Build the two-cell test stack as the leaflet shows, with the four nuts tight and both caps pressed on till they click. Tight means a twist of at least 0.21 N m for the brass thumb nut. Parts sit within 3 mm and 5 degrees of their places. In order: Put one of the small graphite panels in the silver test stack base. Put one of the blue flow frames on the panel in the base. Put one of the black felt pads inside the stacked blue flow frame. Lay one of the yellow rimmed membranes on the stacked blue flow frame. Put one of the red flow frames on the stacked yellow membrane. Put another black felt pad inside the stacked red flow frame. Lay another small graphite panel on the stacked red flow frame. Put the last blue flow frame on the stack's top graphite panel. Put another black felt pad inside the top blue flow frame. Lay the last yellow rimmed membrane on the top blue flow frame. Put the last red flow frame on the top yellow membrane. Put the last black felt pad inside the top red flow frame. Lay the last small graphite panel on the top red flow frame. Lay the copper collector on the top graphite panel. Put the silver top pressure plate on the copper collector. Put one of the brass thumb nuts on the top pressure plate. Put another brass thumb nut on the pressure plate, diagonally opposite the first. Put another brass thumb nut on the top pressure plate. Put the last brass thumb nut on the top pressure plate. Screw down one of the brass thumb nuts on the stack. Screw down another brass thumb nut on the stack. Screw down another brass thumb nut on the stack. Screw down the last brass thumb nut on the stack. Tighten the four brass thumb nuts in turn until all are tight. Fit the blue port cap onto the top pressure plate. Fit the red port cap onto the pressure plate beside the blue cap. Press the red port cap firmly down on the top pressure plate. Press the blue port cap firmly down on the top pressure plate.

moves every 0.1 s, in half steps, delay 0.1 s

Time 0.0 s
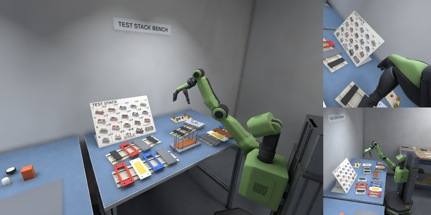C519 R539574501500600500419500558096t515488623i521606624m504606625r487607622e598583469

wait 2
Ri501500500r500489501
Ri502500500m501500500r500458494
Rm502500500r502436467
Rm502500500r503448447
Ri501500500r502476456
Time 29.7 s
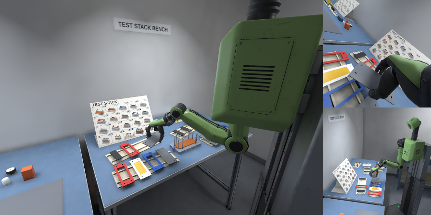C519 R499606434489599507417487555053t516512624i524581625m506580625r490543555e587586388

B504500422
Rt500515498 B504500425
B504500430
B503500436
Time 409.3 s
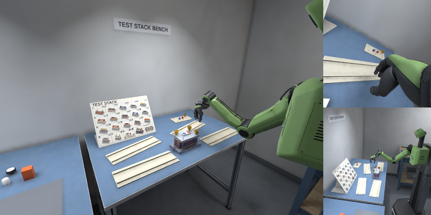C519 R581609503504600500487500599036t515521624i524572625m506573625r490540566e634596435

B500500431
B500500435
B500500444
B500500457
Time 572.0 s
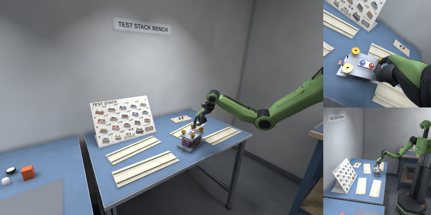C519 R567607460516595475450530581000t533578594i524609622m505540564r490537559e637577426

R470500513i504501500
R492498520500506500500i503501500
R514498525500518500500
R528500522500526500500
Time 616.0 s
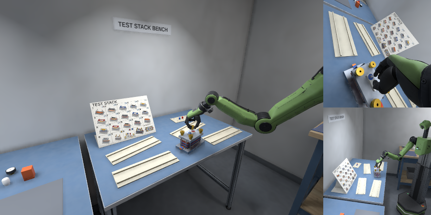C519 R551603455511598516405506530021t515532622i523567624m506568624r490540565e633578419

R453506493522462505500
R453506493523464503500
R455506492523466503500
R459512493521468503500
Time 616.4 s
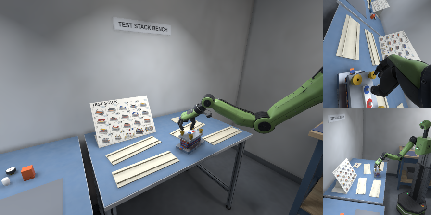C519 R540604455502594534400501503035t514522624i523572625m506572625r490540566e629576416

R472520494517478502500
R486528495
R497530497
R500522500500500500500
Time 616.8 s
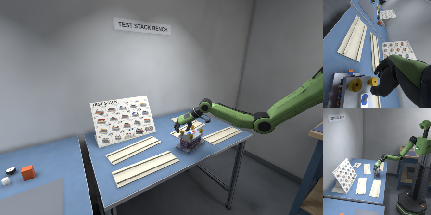C519 R536610454497591541400500493035t514522624i523572625m506572626r490540566e629576414

R500512500
hold
hold
Rt501501500m500499500
R502500500t501509500i500492500m500490500
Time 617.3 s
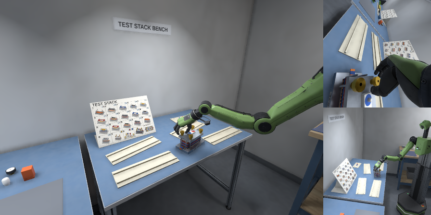C519 R536611454497591541400500493035t515522624i523572625m506572626r490540566e629577414

Rt500512500i500489500m500488500
Rt500511500i500489500m500487500
Rt500500499i500497500m500499499
R500502500498502500500t501514495i499497498m500492495r500500499
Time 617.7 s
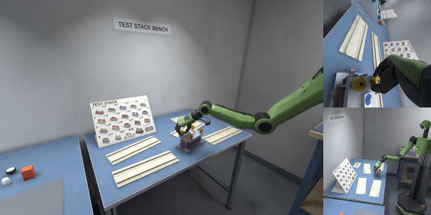C519 R536611454497591541400500493021t515528625i524563626m506564627r490540566e629577414

Rt503529488i498490496m499486492r500500497
R500500502494506499500t504539482i498484493m499481490
R499498502488514501500t504537483i498485494r500500497
R497496505480524501500i498483494m500479490r500500497
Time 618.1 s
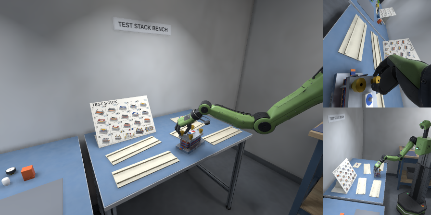C519 R536612454499593536400500499017t516531623i524562624m505564625r490540563e628576415

R497496507474532502500t504536483
R497496507472536504500r500500497
R499498506473538506500t505538482i497486494r500501497
R502498508473540508500
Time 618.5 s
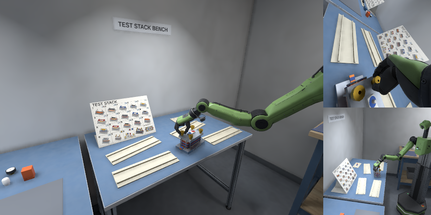C519 R536611454503599517403499525017t512530624i524559624m509564625r490541559e626573417

R502498508473540508500t509538482i497488495r500501497
R502498510476540510500
R504498509476540512500
R506500507477540514500t511538481m496478490r500501499
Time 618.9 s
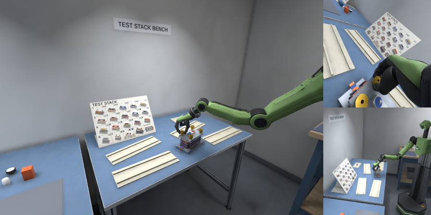C519 R536611455498600498415499552017t512530624i524560624m509564625r490542556e626573418

R508500506477540516500
R508500506478540520500
R508500506478538522500
R509500504484530518500t506537482i498485494m502480491
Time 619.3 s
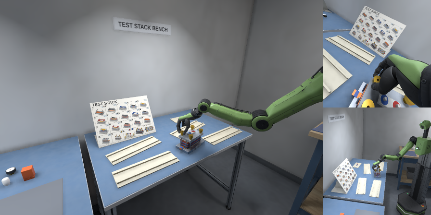C519 R536611455481597484433499574016t516531624i523561625m503563625r490543556e630576418

R507500504489522513500
R507500503494512508500
hold
hold
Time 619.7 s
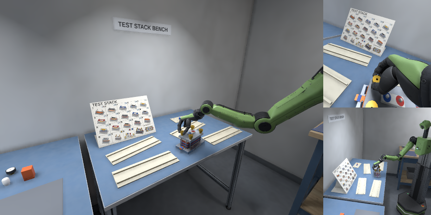C519 R536611455473594481441499580017t517531624i525561625m507564625r490543556e633578418

Rt503528489i497489496m498484494
Rt501510497i499496498m499494498
Rt500499500i500501500m500501500
Rt500498500i500502500m501502500
Rt500498500i500503500m501503500
R502500500t500497500i500504500m501504500
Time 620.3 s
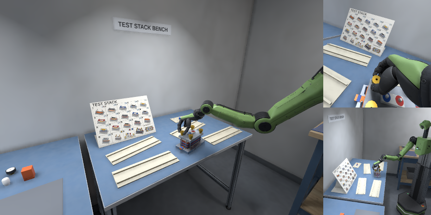C519 R537611456473594481441499581023t517528624i525564625m507567625r490543556e633578418

Rt499492500i500508500m500508500r500498504
Rt499494500i499508500m499505500r500497506
R500500498t499496500i499505500m499502500r500497507
Rt499499500r500499506
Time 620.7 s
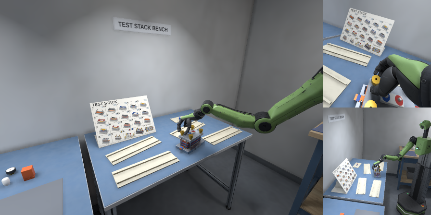C519 R537611456473594481441499581036t516521624i525572625m506573625r490540561e633578418

hold
R500498498r500501503
R500494498
R500482500
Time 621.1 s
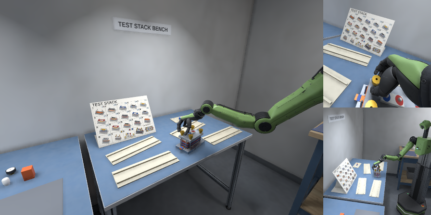C519 R537611455473594481441499581036t515521624i524572625m506572625r490540566e633578418

R503472503501498498500
R514470515514484490500i499500500
R526472525529470483500
R534482531536462477500
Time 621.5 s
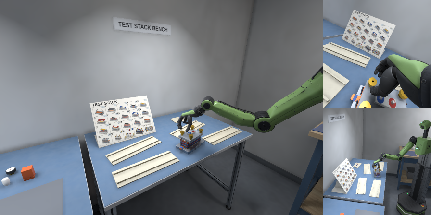C519 R540605459481598489432495573036t515521624i524572625m506572625r490540566e633577420

R539494534539458474500
R539500534539456474500
R539502534539458474500
R539502534539458474500
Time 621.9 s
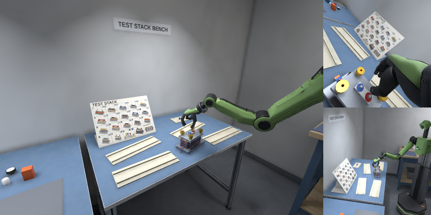C519 R549604467500599516412492546036t515521624i523572625m506572625r490540566e637578424

R538506532537460473500
R530520524528470479500
R518534514516480488500
R508534506507490494500
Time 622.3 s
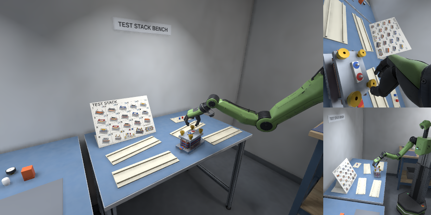C519 R556608473508593536403499523036t515521624i523572625m506572625r490540566e641580425

R503524503
R500512500
hold
hold
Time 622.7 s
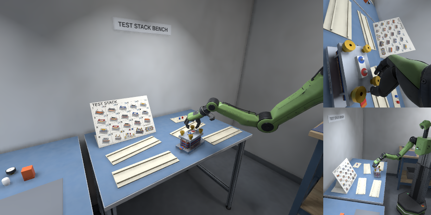C519 R556611474508592537402500522036t515521624i523572625m506572625r490540566e642580425

hold
R500498500498502500500t500508500i500493500m500492500
Rt500511500i500489500m500488500
Rt500511500i500489500m500488500
R500500500498502499500t500502500i500490500m500498500
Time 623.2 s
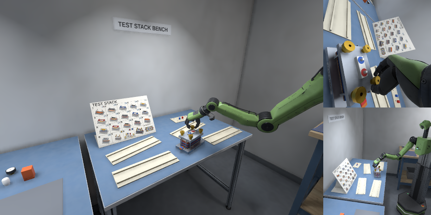C519 R556611474508593537403500523022t515527625i524564625m506564626r490540566e642580425

Rt501513496i499497499m500494497r500500499
R500500500498502500500t503528489i498490495m499487493r500500497
R500500502496506501500t503531487i498490495m499486493
R499498502491514504500t503527490m499488494r500500497
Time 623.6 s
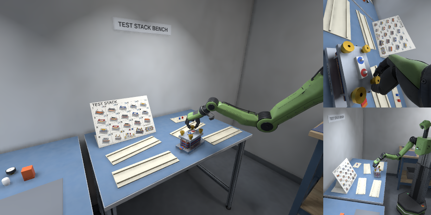C519 R556611474509594534403500525019t515529624i523563625m506563625r490540564e641580425

R499496504483526506500t503528490i498487496m499486494r500500497
R497496505478534509500t503529489i498486496m500485494
R499496506476538512500t503531487i498484495m500484493r500500497
R499496506477540514500t504534485i498484494m500483493r500501497
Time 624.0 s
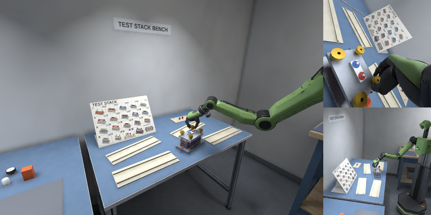C519 R556611474509598518412500547019t515529624i523563625m507563625r490540560e640578427

R501498506478540513500t504538483i497482493m499482492
R501498504479540515500t504538482r500501497
R503498503480540519500m498482492r500501498
R503498503482540521500t505539482
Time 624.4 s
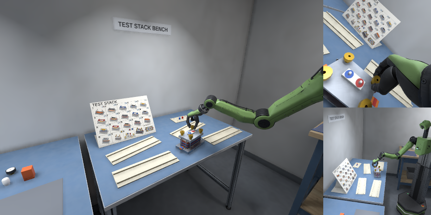C519 R556611474500600500430500571019t515529624i523563625m507562625r490542557e640577428

R503498503482540521500
R505498503483538523500r500501499
R505500503486538526500
R506500501486534528500
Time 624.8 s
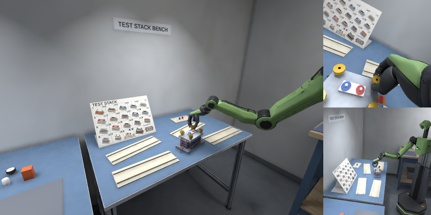C519 R556611475482598490453500588018t516529624i522563625m505561624r490543556e644579429

R504500499489528525500
R504500499492520518500
R502500500496510509500
Rt503539481i498481492m500485494
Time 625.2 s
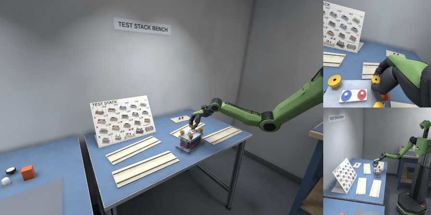C519 R557611475467594488467500594018t516529624i522563625m505561624r490543556e648582428

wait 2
Rt501521493i499490497m500492497
Rt500501500i500501500m499500500
Rt500499500i500502500m499501500
Rt500498500i500503500m500503500
Rt500497499i500504500m500504500
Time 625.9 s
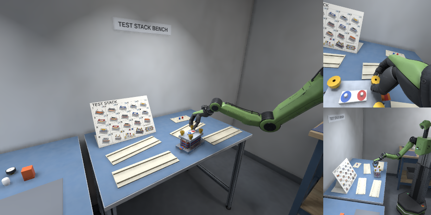C519 R557611475467594488467500594023t516526625i522565625m505562624r490543556e648581429

Rt500493499i500507500m500509501r500499502
Rt499494500i501505500m500508501r500498506
Rt499497500m501505501r500497507
Ri501501500m501502501r500498506
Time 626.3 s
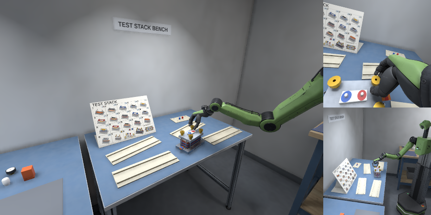C519 R557611475467594488467500594036t515520624i523571625m506571625r490541561e648582428

Rt500502500r500499505
R500498498r500500503
R500496498
R500488500
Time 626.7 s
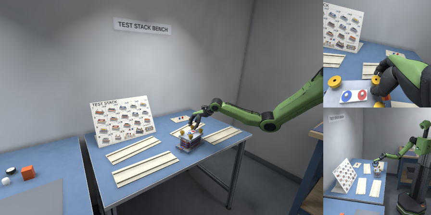C519 R557611475467594488467501594035t515522624i524572625m506572625r490540565e648582428

R498478500r500500501
R501470496507490494500
R507470486517472484500
R511476479525458476500
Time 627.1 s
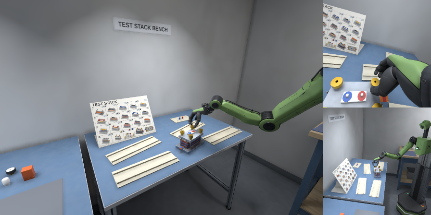C519 R558605474473596491458497591035t515522624i524572625m506572625r490540566e648581429

R514488474529452475500
R514496472529450475500
R514498472529450475500
R514500472529450475500
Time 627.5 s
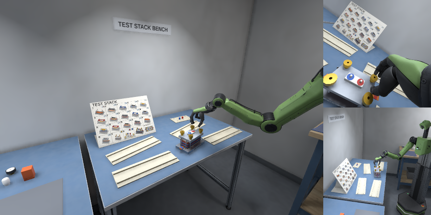C519 R562604469493600507427490568035t515522624i524572625m506572625r490540566e649583426

R515504470528448473500
R515504470528448473500
R516502472529450475500
R513512476524458480500
